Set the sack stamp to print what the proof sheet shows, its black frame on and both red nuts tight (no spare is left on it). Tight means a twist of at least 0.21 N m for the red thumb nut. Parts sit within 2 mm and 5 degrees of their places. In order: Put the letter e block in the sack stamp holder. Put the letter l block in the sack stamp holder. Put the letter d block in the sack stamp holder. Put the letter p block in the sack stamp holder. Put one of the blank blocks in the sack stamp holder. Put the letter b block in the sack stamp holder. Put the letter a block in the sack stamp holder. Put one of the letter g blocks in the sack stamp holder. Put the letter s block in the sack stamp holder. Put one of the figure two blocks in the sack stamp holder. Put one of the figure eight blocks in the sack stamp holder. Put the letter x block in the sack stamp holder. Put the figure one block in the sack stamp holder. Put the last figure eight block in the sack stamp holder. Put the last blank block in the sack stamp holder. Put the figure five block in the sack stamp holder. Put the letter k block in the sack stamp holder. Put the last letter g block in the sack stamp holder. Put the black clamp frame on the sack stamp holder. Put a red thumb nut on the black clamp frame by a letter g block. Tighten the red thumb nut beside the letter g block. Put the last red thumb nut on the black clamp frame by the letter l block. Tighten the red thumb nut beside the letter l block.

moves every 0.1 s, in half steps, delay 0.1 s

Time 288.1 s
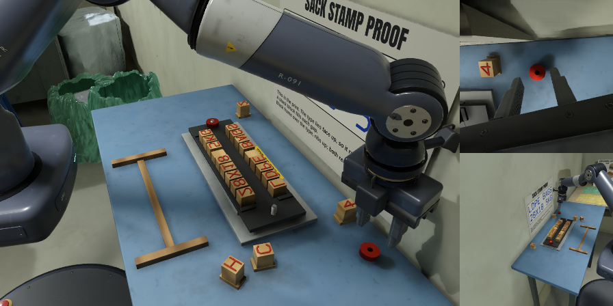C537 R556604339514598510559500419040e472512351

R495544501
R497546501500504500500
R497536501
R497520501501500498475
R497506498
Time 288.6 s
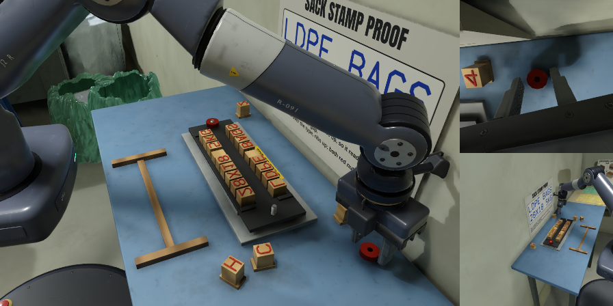C537 R555615339514599510556500417040e474517351

R498500499500500500500
hold
hold
R498498499
R498496499
R498486499
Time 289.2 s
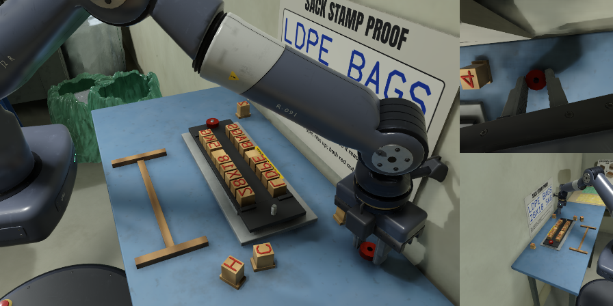C537 R555616339514598510556500417027e474517350

R497472501
R497456501
R499444502500498500500
R494446503500490500500
R485458505500478500500
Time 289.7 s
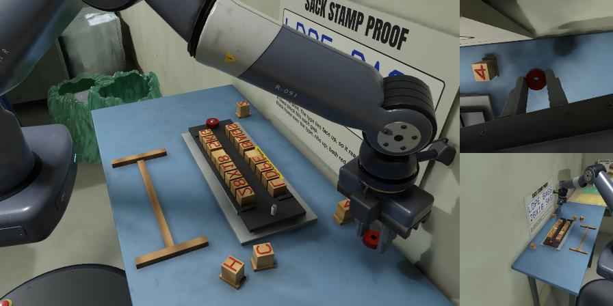C537 R555607339515598510557500418027e472513351

R472472512500458500500
R460484521500438500500
R448492525500420500500
R443496526500408500500
R441498525500404500500
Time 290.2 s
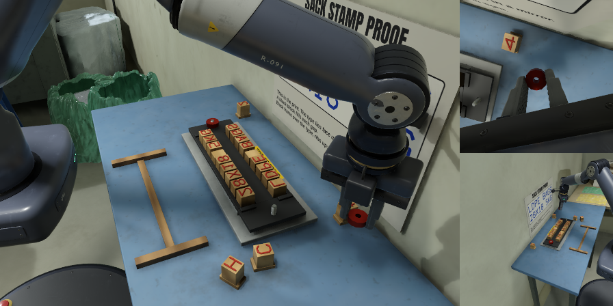C537 R547601343509598515588500452027e468506352

R443500526500406500500
R442498528500404500500
R442500528500406500500
R438500526500404500500
R440500523500408500500
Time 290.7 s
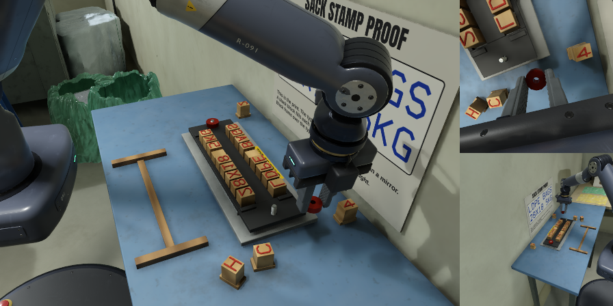C537 R531601351494598516592499539027e464500356

R449500519500420500500
R461500514500438500500
R476500509500460500500
R485500505500476500500
R493500500500488500500
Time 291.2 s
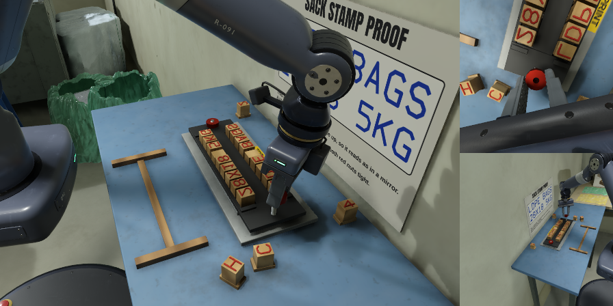C537 R520601355485598509550500587027e460495360

hold
hold
hold
R498502499
R499506497
R499508497
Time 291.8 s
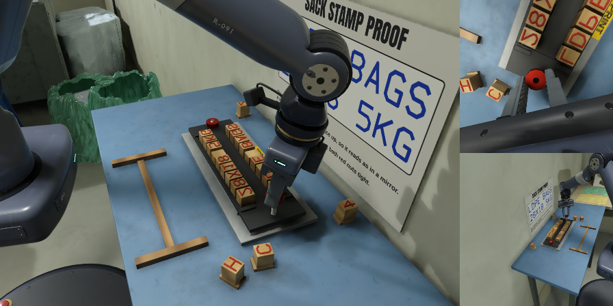C537 R519602355485598508545500589027e460495360

R498508499
R497508501
R499508502
hold
hold
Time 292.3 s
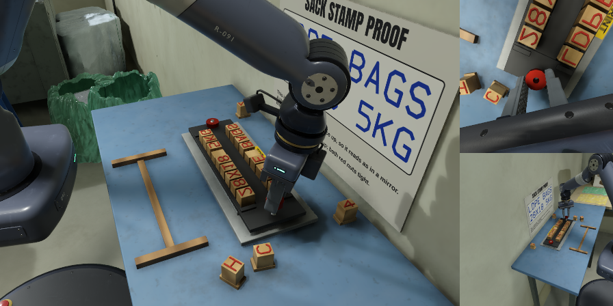C537 R519604355485598508545500589027e461496360

hold
R498504499
R498510499
R498510499
R498508499
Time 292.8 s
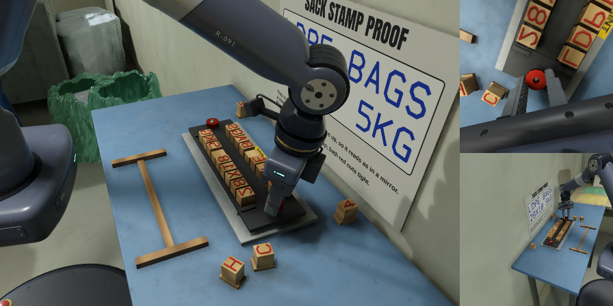C537 R519606355485598508545500589027e462497360

hold
R500502500500500500514
R500500500500500500508
hold
hold
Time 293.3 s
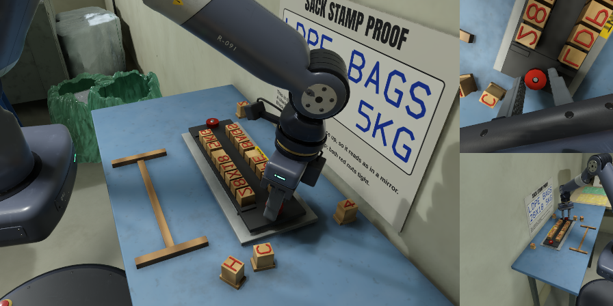C537 R519607355485598508545500589035e462497360

R498498499499500497500
R497498501492500482500
R497498501485500470480
R497496501488500477500
hold
hold
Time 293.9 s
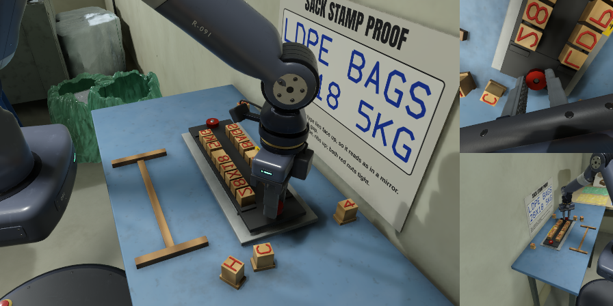C537 R519607355500600501545500589028e457492362

R499498502500508500500
R499498502500548500500
R499500502500592500500
R500500500500612500500
R500502500502616501500
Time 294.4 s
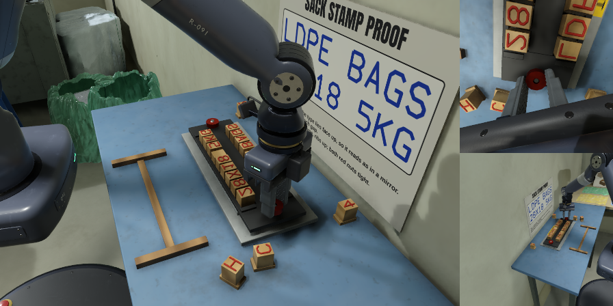C537 R519607355500600500573500568027e457492362

R500502500502618501500
R500502500500618500500
R500502500500618500500
R500502500500620500500
R500502500502618501500
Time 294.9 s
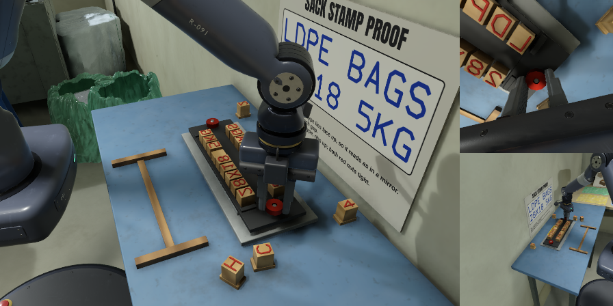C537 R519607355500600500595500467027e457492362

R500502500502616501500
R500502500500616500500
R500502500500618500500
R500502500500618500500
R500502500500616500500
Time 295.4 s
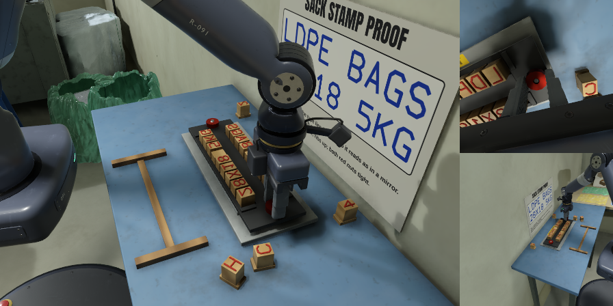C537 R519607355500600500514500401027e457492362

R500502500501618498500
R500502500501618498500
R501502498502616501500
R501502498502616501500
R500502500500618500500
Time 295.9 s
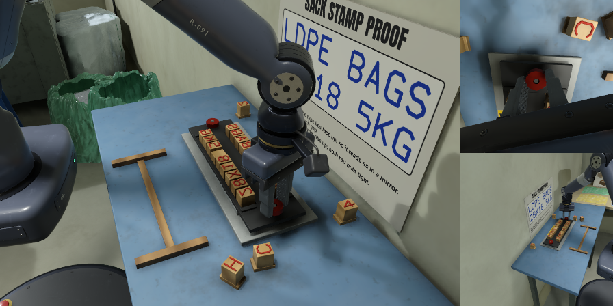C537 R519608355500600500413500450027e457492362

R500502500500618500500
R500502500500618500500
R499502497500618500500
R499502497500618500500
R499502497500616500500
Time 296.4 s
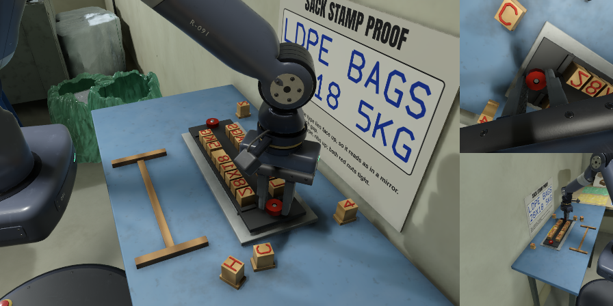C537 R519608355500600500411500545027e457492362

R498502499500616500500
R498502499500608500500
R498502499500570500500
R498502499500528500500
hold
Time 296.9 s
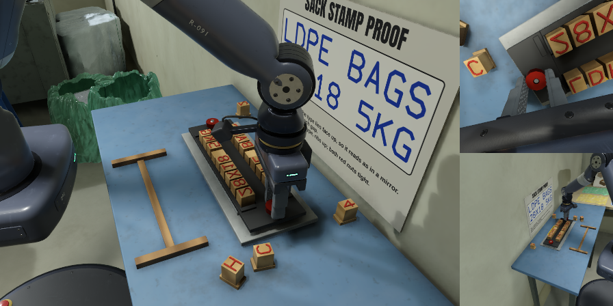C537 R519608355500600500483500599027e457492362

hold
R498502499500500500514
R498502499500500500509
R498500499
hold
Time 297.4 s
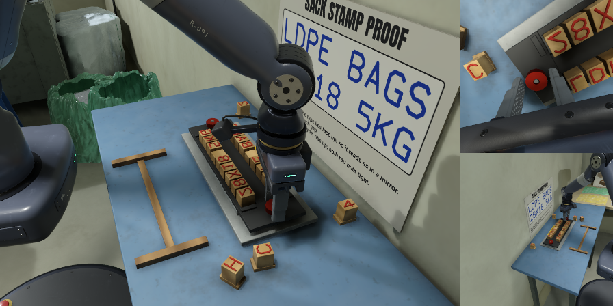C537 R519608355500600500486500599041e457492362

R498498499500492500500
R498498499500452500500
R498498499500406500500
R500498500500386500500
R498498499500382500500
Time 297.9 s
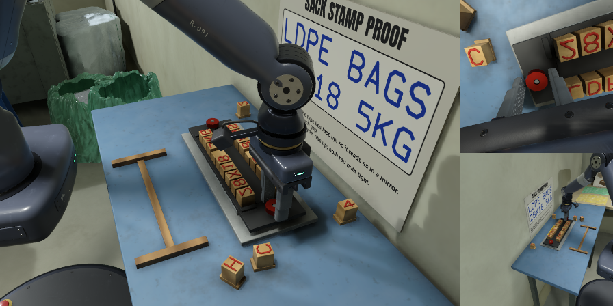C537 R519608355500600500452500588036e457492362

R498498499500382500500
R498498499500382500500
R498498499500384500500
R497498501501384498500
R497498501501382498500
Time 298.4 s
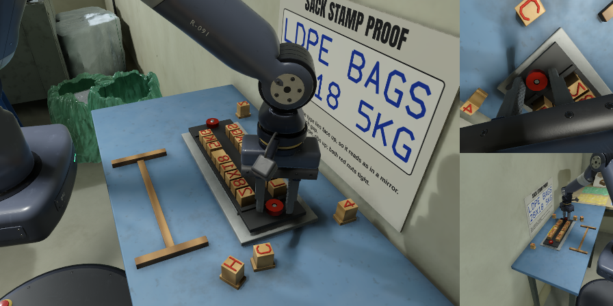C537 R519608355500600500401500486036e457492362

R498498499500380500500
R498498499500382500500
R498500499500384500500
R498498499498382499500
R500498500498384499500
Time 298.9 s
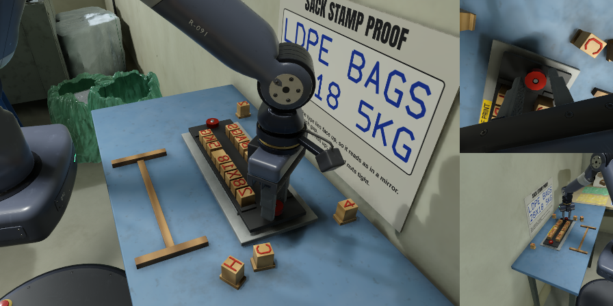C537 R519608355500600501459501409036e457492362

R500498500500384500500
R498500499500382500500
R498500499500382500500
R497498501500380500500
R497498501500382500500
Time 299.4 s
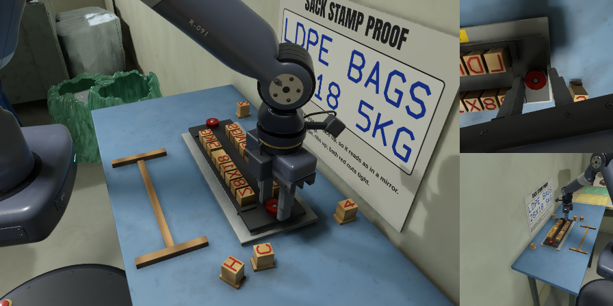C537 R519608355500600500563500423036e457492362

R500500500500382500500
R500500500500384500500
R498500499501382498500
R498498499501382498500
R498498499498380499500
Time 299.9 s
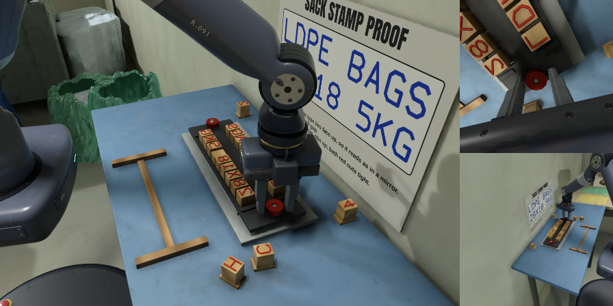C537 R519608355500600501598500521036e457492362

R500500500498382499500
R498500499500392500479
R498498499500432500500
hold
hold
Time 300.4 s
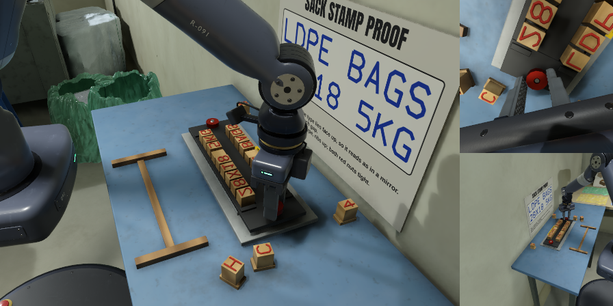C537 R519608355500600500539500592028e457492362

R497498498500508500500
R497498498500550500500
R498498499500594500500
R498498499500614500500
R497498501500618500500
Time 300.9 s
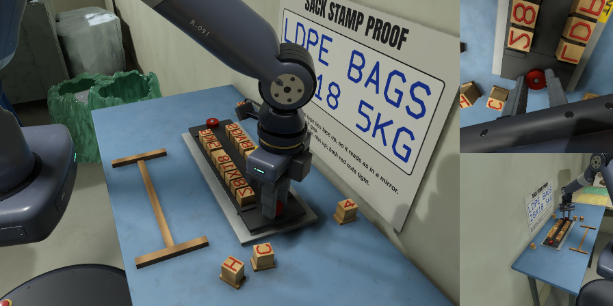C537 R519608355500600500567500574027e457492362

R498498499500618500500
R498498499500618500500
R498498499500618500500
R498498499500616500500
R498498499500620500500
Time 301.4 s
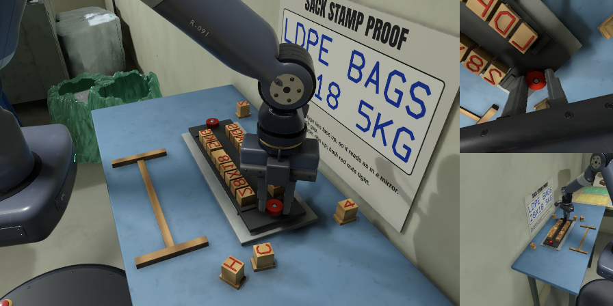C537 R519608355500600500596500474027e457492362

R498498499500618500500
R500498500500618500500
R500498500500620500500
R500498500500618500500
R501500498501616498500
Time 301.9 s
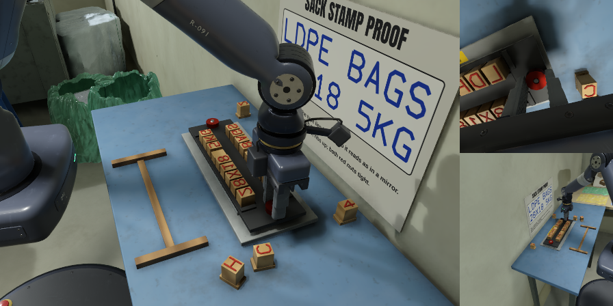C537 R519608355500600500518500402027e457492362

R501500498501620498500
R501500498500618500500
R501500498500618500500
R501500498500620500500
R499500497500616500500
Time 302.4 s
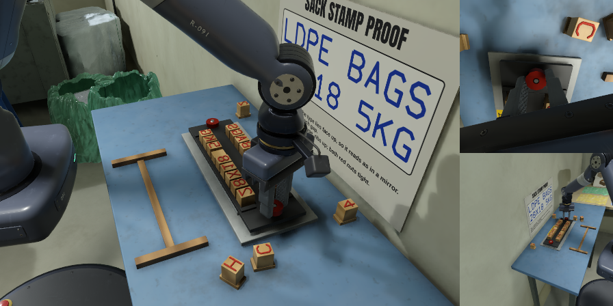C537 R519608355500600500420500440027e457492362

R499500497500616500500
R499500497500618500500
R499500497500618500500
R499500497500620500500
R499500497500620500500
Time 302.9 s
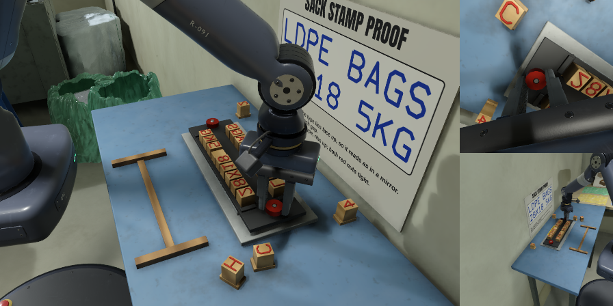C537 R519608355500600501410500543027e457492362

R499500497500618500500
R499500497500608500500
R498500499500570500500
R498500499500526500500
hold
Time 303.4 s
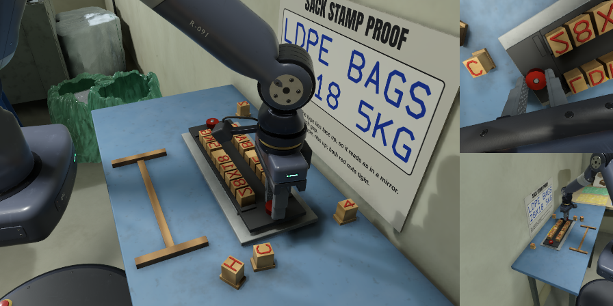C537 R519608355501600500484500599027e457492362

hold
R498500499500500500515
R498500499500500500509
hold
hold
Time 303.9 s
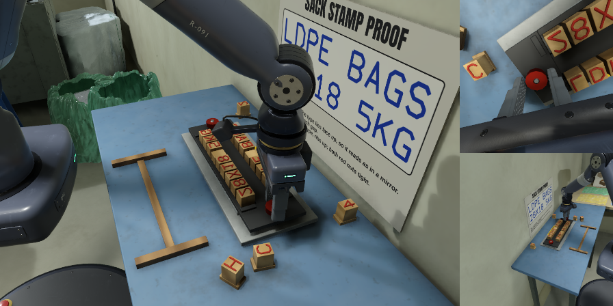C537 R519608355500600500486500599036e457492362

R498498499500492500500
R498498499500450500500
R498498499500406500500
R498498499500386500500
R498498499500384500500
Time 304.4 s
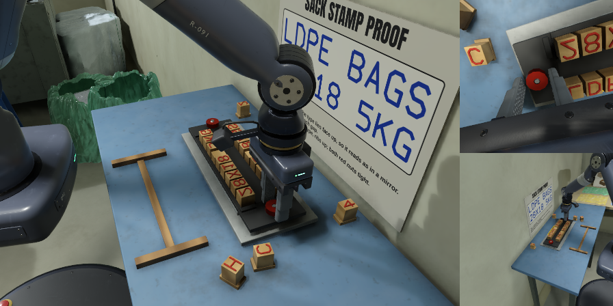C537 R519608355500600500452500587036e457492362

R497498501500382500500
R497498501500380500500
R498498499500380500500
R500500500501382498500
R500500500501382498500
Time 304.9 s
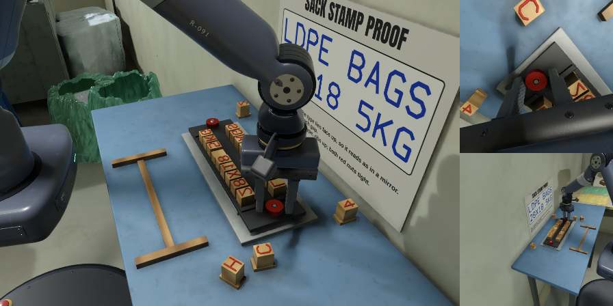C537 R519608355500600500400500497036e457492362

R498498499500382500500
R498498499500380500500
R497500501500382500500
R497500501498384499500
R498500499498382499500
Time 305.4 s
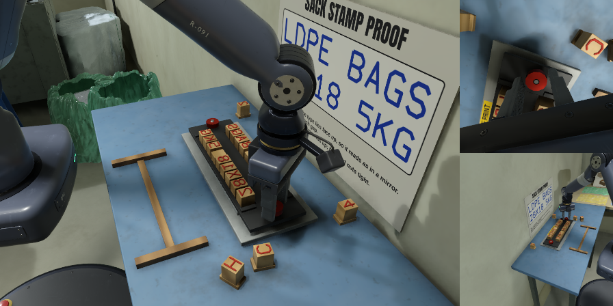C537 R519608355500600501458501409036e457492362

R498498499500382500500
R498498499500384500500
R498498499500384500500
R497498501500382500500
R500498500500380500500
